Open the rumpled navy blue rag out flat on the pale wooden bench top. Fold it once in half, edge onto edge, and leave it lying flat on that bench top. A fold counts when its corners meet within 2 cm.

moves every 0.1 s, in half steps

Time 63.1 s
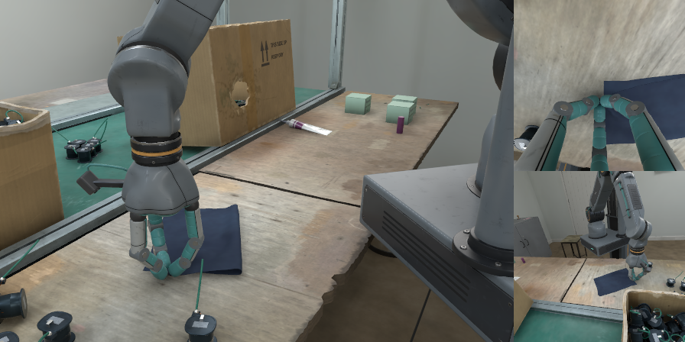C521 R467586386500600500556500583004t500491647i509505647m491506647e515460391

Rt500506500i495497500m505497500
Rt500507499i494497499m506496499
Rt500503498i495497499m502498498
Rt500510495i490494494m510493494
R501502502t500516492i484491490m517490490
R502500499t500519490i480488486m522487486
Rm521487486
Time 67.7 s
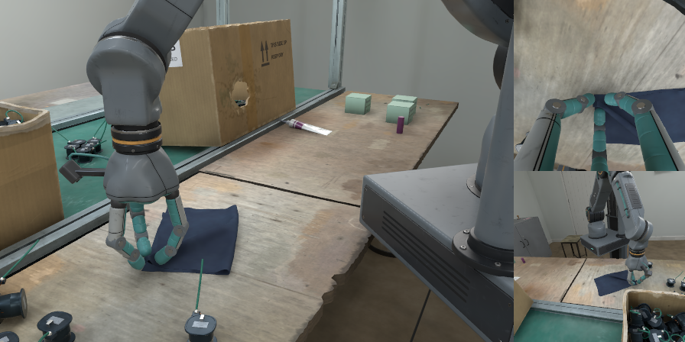C521 R461583390500600500555500583018t500483647i515509647m485509647e513462394

R506456543502488499500
R505466565500480500500
R502482582500472500500
R501490592500466500500
R502498594500462500500
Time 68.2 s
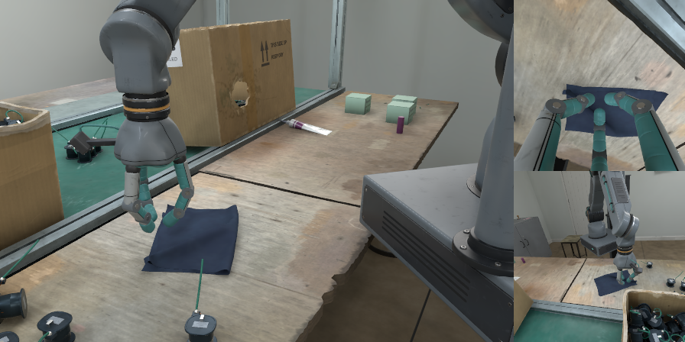C521 R461577406500600500539500592018t500483647i515509647m485509647e516458402

R501502595500460500500
R500506590500466500500
R500510586500474500500
R500518576
R501524563
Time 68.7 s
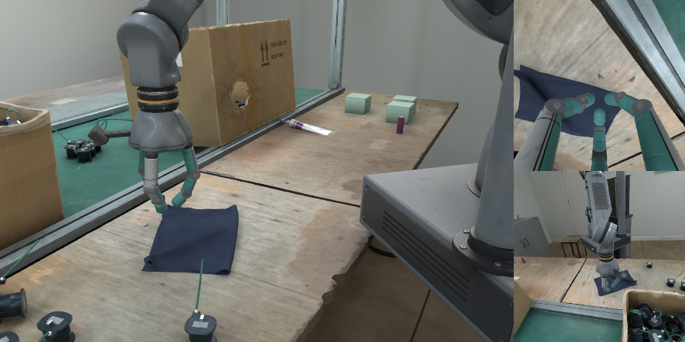C521 R461579423500600500520500598018t500483647i515509647m485509647e515461414

R500520539
R501510519
hold
hold
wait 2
R505502497
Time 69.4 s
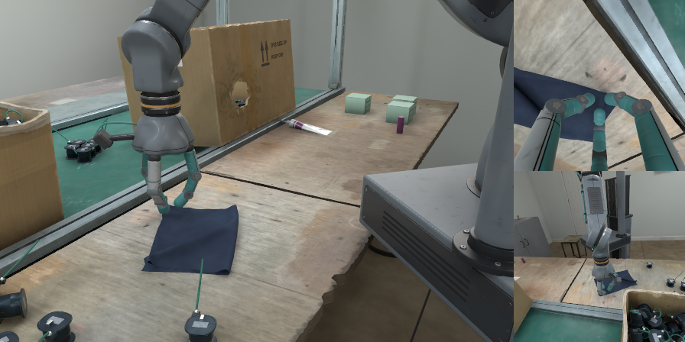C521 R461582428500600500519500598018t500483647i515509647m485509647e514463417

R507506495
R507510495
R505510497
R503510498
R503510500
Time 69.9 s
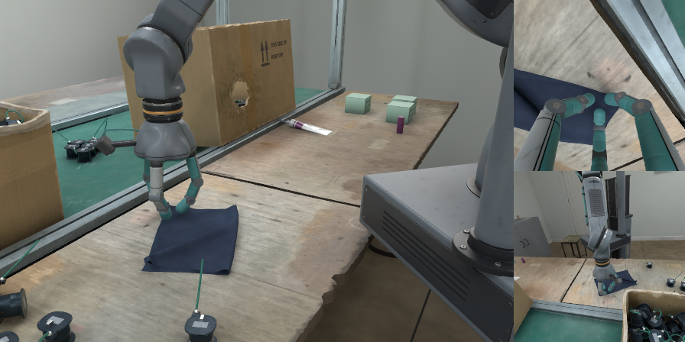C521 R461585427500600500519500598018t500483647i515509647m485509647e514463416

R501510502
R501510502
R501508502
R503498500
Rt500499500
hold
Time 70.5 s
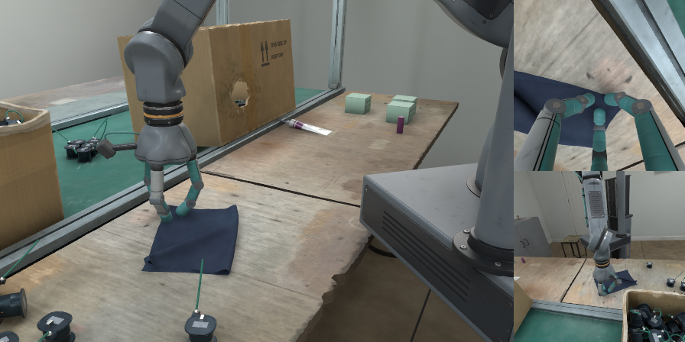C521 R462586427500600500519500598018t500483646i515508647m485508646e513464417

Rm499500500
Ri500499500
hold
Rt500504500i496497500m504498500
hold
Rt500505500i495498500m504498500
R500500500t500505500i495498500m504497500
Rt500505500i495498500m504497500
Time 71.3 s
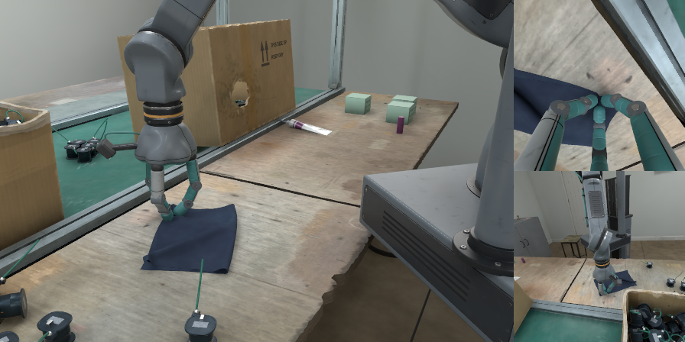C521 R461586427500600500519500598006t500489647i509506647m490506647e513464417

Rt500505500i495497500m504497500
Rt500505500i495497500m505498500
Rt500506500i494496500m505498500
R503500500t500507499i498499499m506497499
Rt500503498m508496498
